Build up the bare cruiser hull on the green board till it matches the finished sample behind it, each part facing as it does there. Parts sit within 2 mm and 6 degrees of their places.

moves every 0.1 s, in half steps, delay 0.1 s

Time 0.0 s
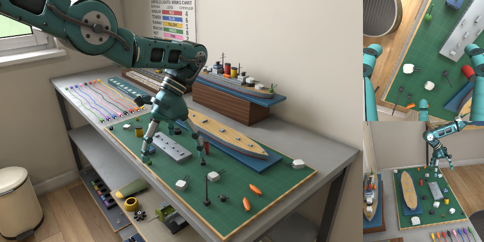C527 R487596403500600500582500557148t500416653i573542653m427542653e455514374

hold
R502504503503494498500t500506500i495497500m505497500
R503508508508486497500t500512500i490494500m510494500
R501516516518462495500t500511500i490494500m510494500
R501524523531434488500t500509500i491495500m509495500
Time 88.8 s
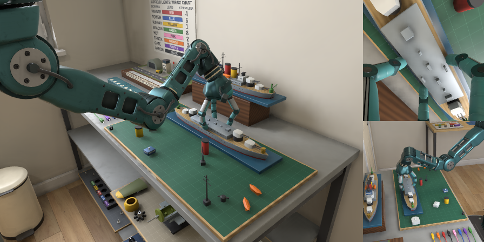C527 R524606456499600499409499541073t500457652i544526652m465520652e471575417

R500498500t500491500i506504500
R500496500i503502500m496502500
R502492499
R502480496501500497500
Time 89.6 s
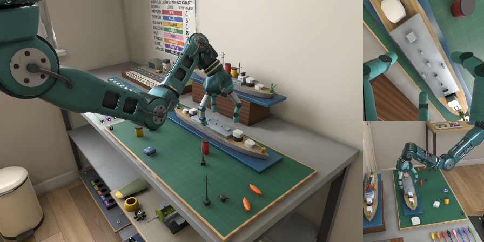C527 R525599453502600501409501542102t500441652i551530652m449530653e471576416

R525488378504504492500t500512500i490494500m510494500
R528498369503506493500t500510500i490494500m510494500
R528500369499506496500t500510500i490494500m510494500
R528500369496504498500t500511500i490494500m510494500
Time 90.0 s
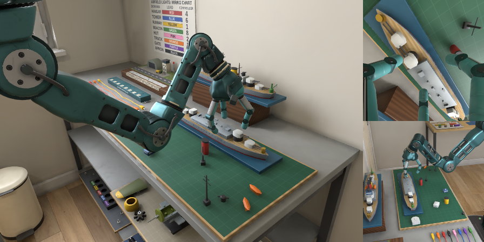C527 R530595428509599506411505545080t500452653i542524652m458524653e474586402

R530502370496506501500t500512500i490494500m511494500
R528506371495506503500t500512500i489494500m511494500
R527516374495504503500t500512500i489494500m511494500
R525544395495504506500t500504500m507496500
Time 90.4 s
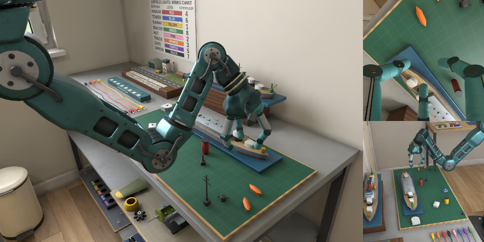C527 R536596400509600503413506548052t500467653i530517653m470517653e477590388

R520568420495504511500t500504499i495497498m506497498
R510564454496502512500t500503500i498499500m502499500
R505544482498500508500t500502499i498499499m502499499
R501522497498500504500t500504498i495497498m506497498
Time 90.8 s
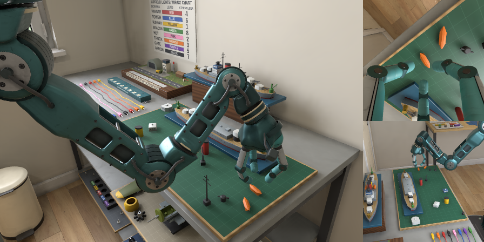C527 R539607382501600500414501550035t500474652i522513652m478513652e476594377

Rt500499500i501500500m499500500
Rt500502500i498499500m503499500
Rt500505499i495497498m505497498
R500502500t500507498i492495497m508495497
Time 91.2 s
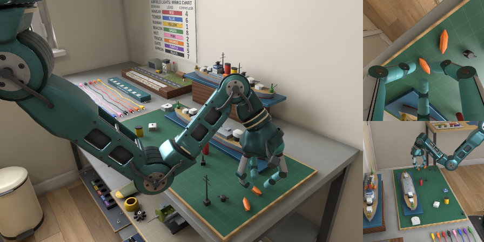C527 R539610381500600500413500550031t500475652i521512651m480512652e476595376

R501510502502502499500t500498501i502501501m499501501
R499516503502504499500t500497501i503502502m498501502
R501520502t500498502i503502503m497502503
R501520502t500503501i499499501m502499501
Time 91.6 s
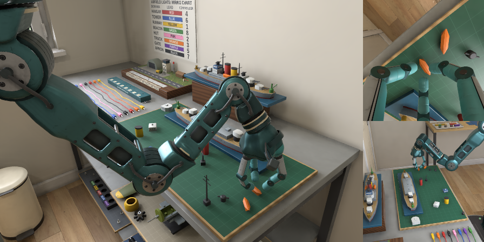C527 R539612382500600500414500551026t500478651i518511651m483510651e475596376

R500514500i497498501m503498501
R500506500t500505500i496498500m504498500
R500502500t500505500i496498500m505497500
Rt500505500i496497500m505497500
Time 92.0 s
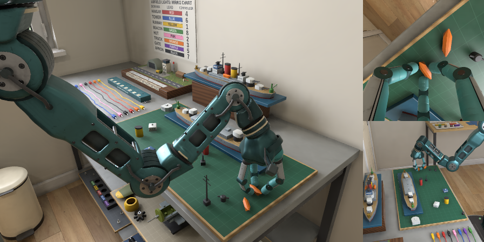C527 R540615382500600500414500552021t500481652i517510652m485509653e473597376

Rt500501500i499500500m503499500
Rt500501499i497498498m503498498
hold
hold
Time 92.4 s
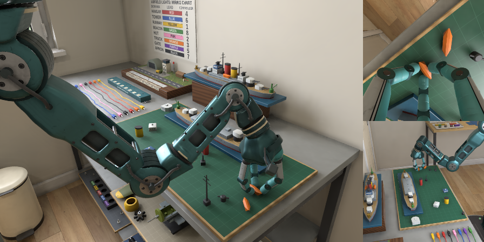C527 R540615382500600500414500552017t500483653i516509653m487508653e473597376

R498486501501500497500i498499499m502499499
R498466508501500494500
R492434535502498492500
R485416566502496492500
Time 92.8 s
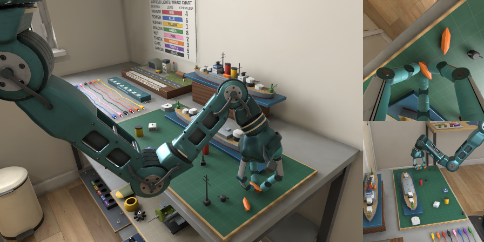C527 R539612382502600501414502552017t500483652i515509652m487508653e474596376

R481430599501496494500
R476460621502494499500
R472482631503494501500
R473496633503494501500
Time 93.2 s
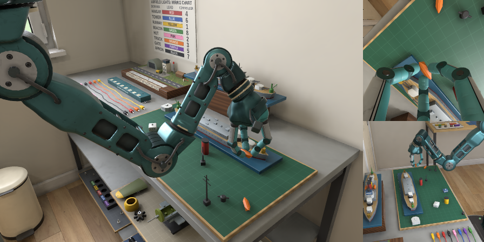C527 R536598402507600502413505549017t500483652i516509652m487508653e477590389

R473500633499492503500
R474500632499492506500
R474500632499494506500
R475502629498494504500i498498499
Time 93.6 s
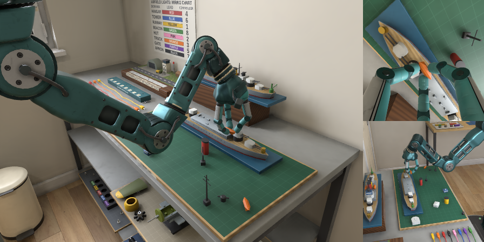C527 R530597431504600502410503544017t500483652i516509652m487508653e474584404

R477500618498494504500
R479502600498496504500i498498499
R487510562499496503500i498498499
R495520528i498498499
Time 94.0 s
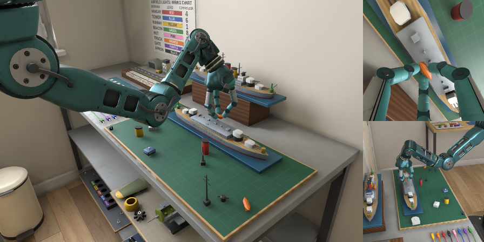C527 R525598456501600499409501541017t500483652i515509652m487508653e472572419

R500518507i498498499
Ri498498499
Ri498498499
Ri498498499
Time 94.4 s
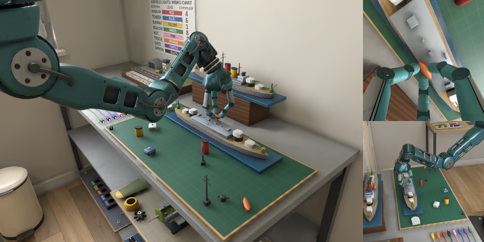C527 R524601460500600499408501540017t500483652i515509652m487508653e471571420

Ri498498499
Ri498498499
R502500499500502500500i498498499
R503502501500506500500i498498499
R504504499502508499500i498498499
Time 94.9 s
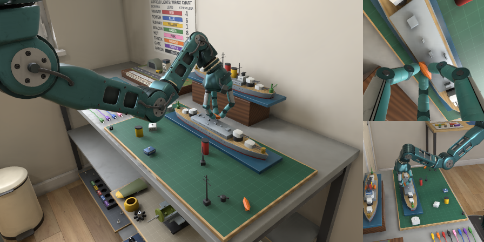C527 R524601460500600500408501540017t500483652i515509652m487508653e471571420

R503506501502506499500i498498499
R500510500i498498499
R500510500i498498499
R500508500i498498499
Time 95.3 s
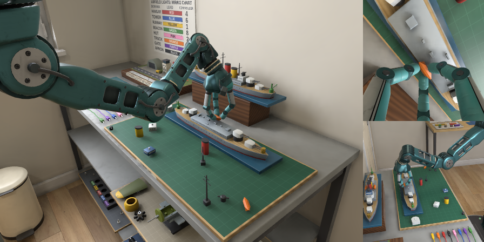C527 R525602460501600500410501544017t500483652i515509652m487508653e471571420

R500506500i498498499
Ri498498499
Ri498498499
Ri498498499
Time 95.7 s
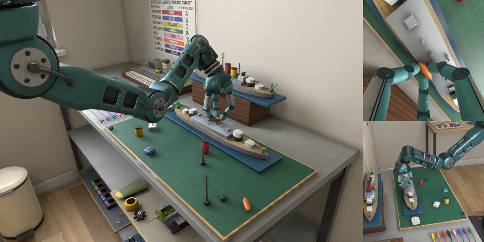C527 R525603460501600500410501544016t500484652i515509652m487508653e471572420

Ri499499499m501500499
R500500500i500499500m501500500
Rt500499500i501500500m499500500
R500498500t500498500i501501500m499501500
Rt500497500i502501500m498501500
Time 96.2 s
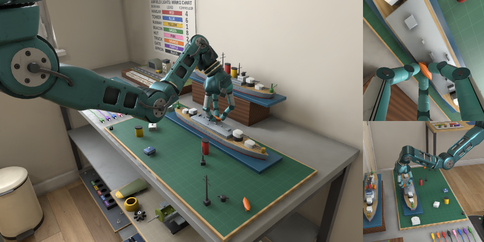C527 R525603460501600500410501544017t500483652i516509652m486508653e471572420

Rt500497500i502501500m497501500
R500498500t500497500i503502500m495503500
R500496500i502501500
R500492500t500498500
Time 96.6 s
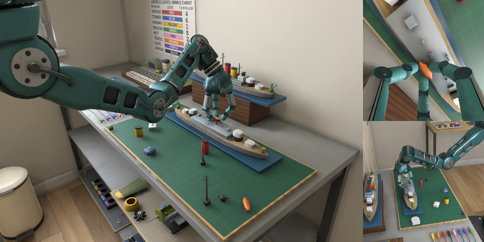C527 R525603460501600500410501544024t500480652i518510652m483510653e471572420

R498478504500498500500t500493500i506503500m494504500
R491462511500494500500t500487500i510506500m490506500
R466454536500480500500i510506500m490506500
R441456565500466500500t500493500
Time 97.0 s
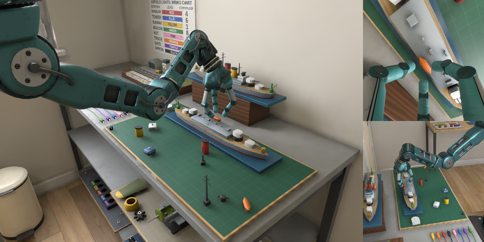C527 R524598461501600500409501542039t500472652i524514652m476514653e471570421

R419472590498454501500
R406490604498446501500
R401500607500442500500
R401502607501442502500
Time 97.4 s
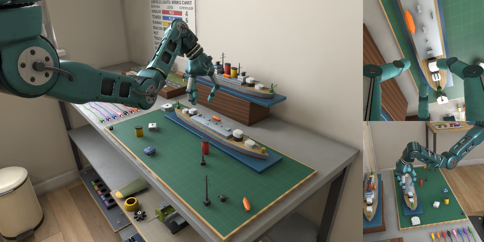C527 R508592479500600499401500511053t500465652i530517652m470517653e463565429

R404502608501442502500
R406510606501444502500
R416542592503450501500
R432570574503460501500
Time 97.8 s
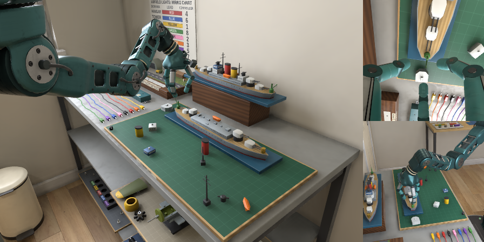C527 R487593502500600499405499468053t500465652i530517652m470517653e451558438

R460570544503476501500
R486550519
R498528504503498501500
hold
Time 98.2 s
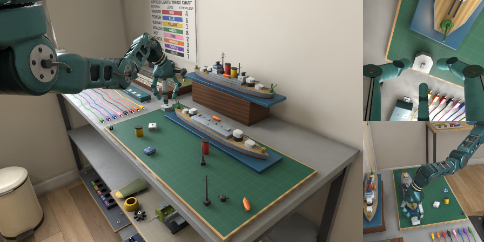C527 R477606513500600499413500450053t500465652i530517652m470517653e446555440

hold
hold
R503506501
R502512499
